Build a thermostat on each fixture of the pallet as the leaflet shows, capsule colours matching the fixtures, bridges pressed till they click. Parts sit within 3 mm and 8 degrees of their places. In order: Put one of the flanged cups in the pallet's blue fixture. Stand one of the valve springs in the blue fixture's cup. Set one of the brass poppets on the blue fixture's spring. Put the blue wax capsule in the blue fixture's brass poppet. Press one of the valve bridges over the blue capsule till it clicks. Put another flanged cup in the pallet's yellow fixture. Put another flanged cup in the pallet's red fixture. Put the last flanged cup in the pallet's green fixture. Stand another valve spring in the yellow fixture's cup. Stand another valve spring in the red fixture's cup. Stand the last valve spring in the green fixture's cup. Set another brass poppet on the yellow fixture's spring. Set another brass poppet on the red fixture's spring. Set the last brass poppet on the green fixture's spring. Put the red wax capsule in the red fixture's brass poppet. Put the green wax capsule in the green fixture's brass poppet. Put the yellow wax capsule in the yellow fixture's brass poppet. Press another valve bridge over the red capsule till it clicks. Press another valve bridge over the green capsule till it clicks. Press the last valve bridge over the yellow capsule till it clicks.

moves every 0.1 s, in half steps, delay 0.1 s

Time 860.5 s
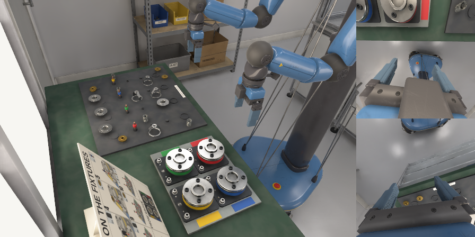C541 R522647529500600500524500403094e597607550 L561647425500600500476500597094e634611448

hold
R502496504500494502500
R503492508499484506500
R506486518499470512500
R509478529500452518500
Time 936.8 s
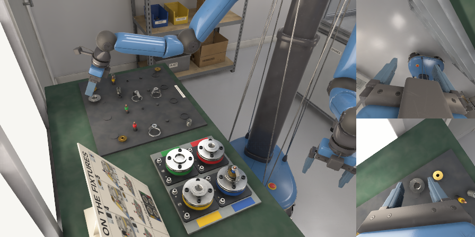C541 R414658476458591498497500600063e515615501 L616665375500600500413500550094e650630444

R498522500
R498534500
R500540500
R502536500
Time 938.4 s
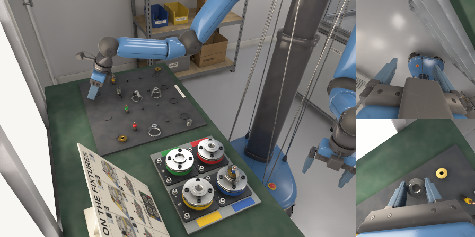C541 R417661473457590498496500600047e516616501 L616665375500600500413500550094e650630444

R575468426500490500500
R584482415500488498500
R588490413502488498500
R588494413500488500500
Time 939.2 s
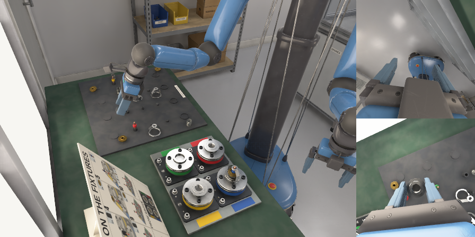C541 R453653437458590491478500598047e535624492 L616665375500600500413500550094e650630444

R586494413500488500500
R588494413500488498500
R588494415500488498500
R586494413498486500500
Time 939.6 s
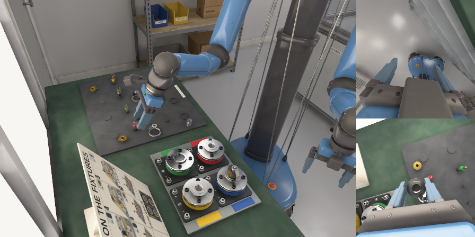C541 R473652418459591488469499595047e542624487 L616665375500600500413500550094e650630444

R586494413498486500500
R586494415500488500500
R584496417500488498500
R571500429500490498500
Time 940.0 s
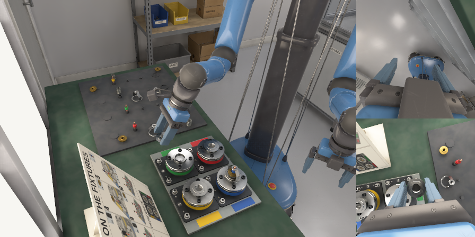C541 R492651398461590484460499592047e547622479 L616665375500600500413500550094e650630444

R557506444500492500500
R535508466498494500500
R517508484
R505506493
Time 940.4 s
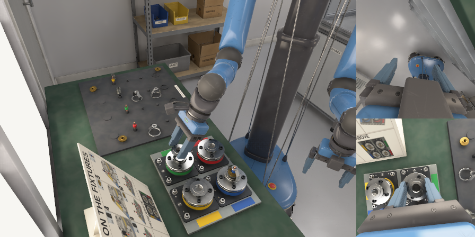C541 R503652388462590481455500589047e551619472 L616666375500600500413500550094e650630444

R500502498
hold
hold
hold
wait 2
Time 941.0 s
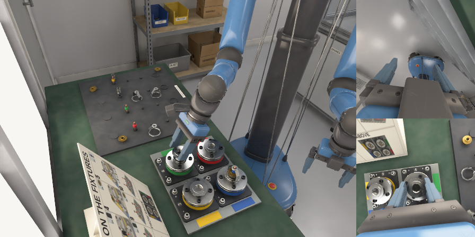C541 R503653387462591481455500589047e551619472 L616665375500600500413500550094e650630444

R500506502
R502512500
R502516500
R500518502
R500516502
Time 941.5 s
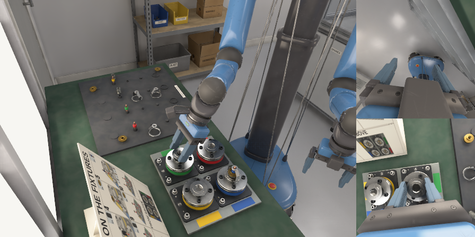C541 R504656387462591481455500589047e551619472 L616665375500600500413500550094e650630444

R500514500
hold
hold
hold
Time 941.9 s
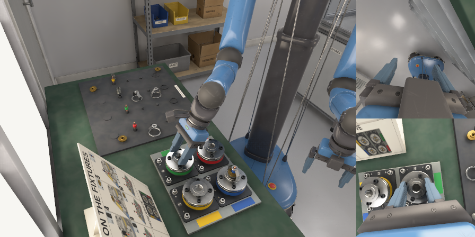C541 R504659387462591481455500589047e551620473 L616665375500600500413500550094e650630444

R500500500500500500513
hold
hold
hold
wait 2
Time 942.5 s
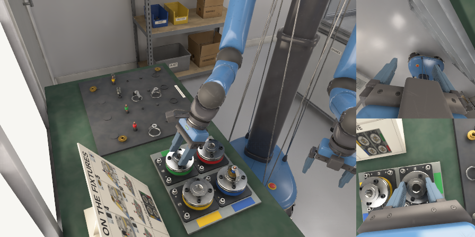C541 R503659387462591481455500589058e551620473 L616665375500600500413500550094e650630444

R500492502
R500482502
R504478516500498500472
R508480535500494500500
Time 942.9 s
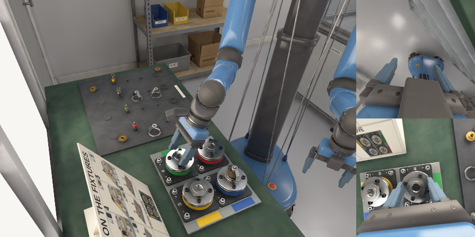C541 R503657388462590481455500589060e551620473 L616665375500600500413500550094e650630444

R512486563500490500500
R519492589500486500500
R522500604502484500500
R521504612502482500500
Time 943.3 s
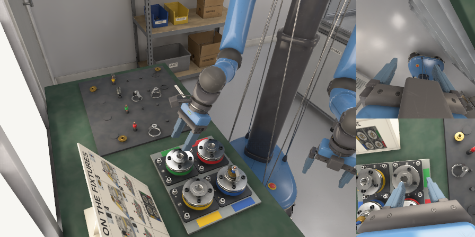C541 R506654401463590478449500586049e554626485 L616666375500600500413500550094e650630444

R523506612500482500500
R523506610500482500500
R520508597502484500500
R516512577502488500500
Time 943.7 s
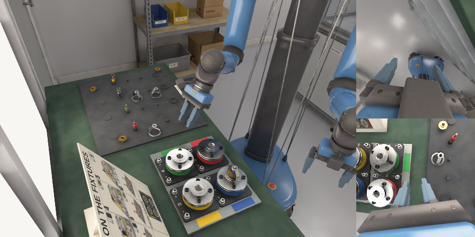C541 R511654425467590473437500578032e562632508 L616665375500600500413500550094e650630444

R509514551502492500500
R505514526
R503510508
R500506502500500500500
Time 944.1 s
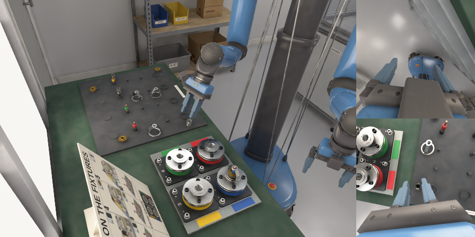C541 R513657438469591471432500573032e568633520 L616665375500600500413500550094e650630444

R500504500
hold
hold
hold
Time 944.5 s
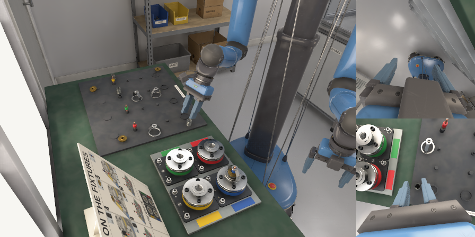C541 R514658438469591471432500573032e568633520 L616665375500600500413500550094e650630444

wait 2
R500506502
R498516502
R498528502
R500534500
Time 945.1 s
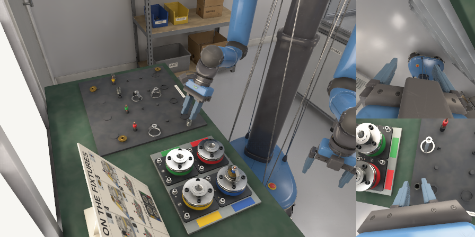C541 R513660438469591471432500573032e568633521 L616665375500600500413500550094e650630444

R500530500
R500520500500500500468
hold
R502502502
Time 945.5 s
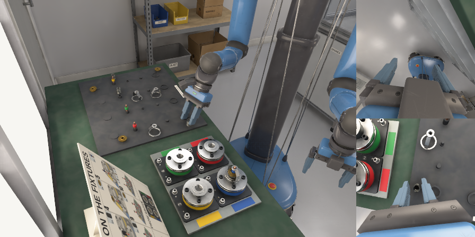C541 R513666438469591471432500573032e569633522 L616665375500600500413500550094e650630444

hold
R500500500
hold
R500496500
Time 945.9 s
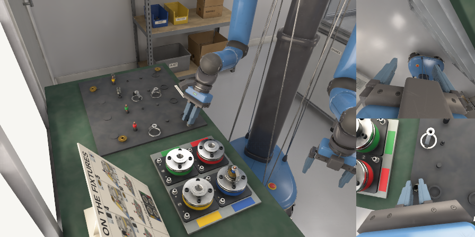C541 R514667438469591471432500573018e569633523 L616665375500600500413500550094e650630444

R500486500
R500472496
R500454482
R502442464
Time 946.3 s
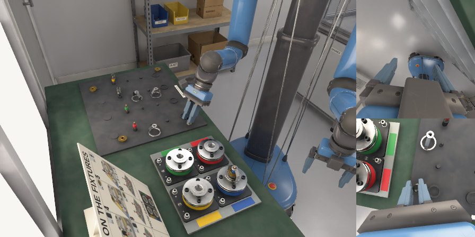C541 R513663438469590471432500573018e569633522 L616665375500600500413500550094e650630444

R503450431
R502468403
R503480387
R504486381
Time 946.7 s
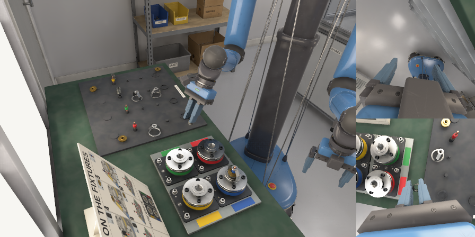C541 R514653423469591472432500574018e562632507 L616665375500600500413500550094e650630444

R504488379
R504488379
R506488379
R506488381498498500500
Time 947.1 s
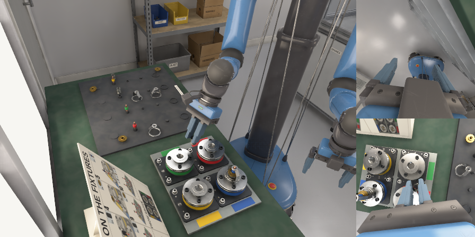C541 R515651396469591472432499574018e556626484 L616665375500600500413500550094e650630444

R504488381
R502490383
R502496403
R503502425
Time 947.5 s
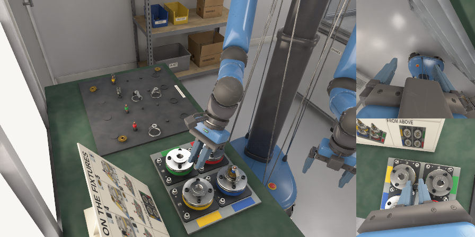C541 R516648369469591472432499573018e553612462 L616665375500600500413500550094e650630444

R501506454
R502508478
R499508494
R498506500
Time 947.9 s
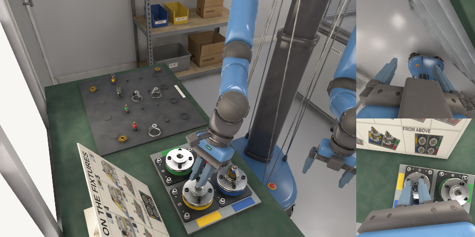C541 R517649358469591471432499573018e552604452 L616666375500600500413500550094e650630444

hold
R500500500
hold
hold
hold
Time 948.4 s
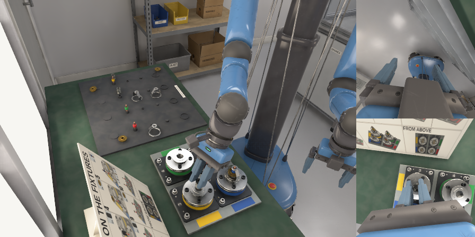C541 R517650357469590471432500573018e552604452 L616665375500600500413500550094e650630444

R500506502
R500514500
R500518500
R502520500
R502520502
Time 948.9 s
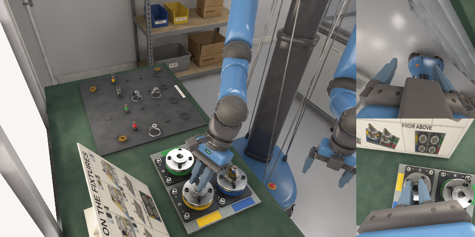C541 R517653357469591471432500573018e552604452 L616665375500600500413500550094e650630444

R500514502
R500508500
R500502500
hold
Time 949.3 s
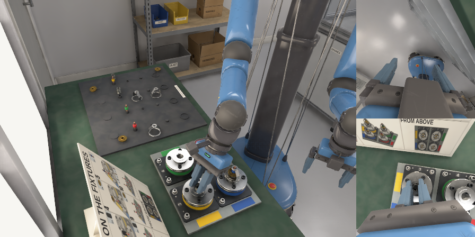C541 R517656358469590471432500573018e552604453 L616665375500600500413500550094e650630444

hold
R500500500500500500512
hold
hold
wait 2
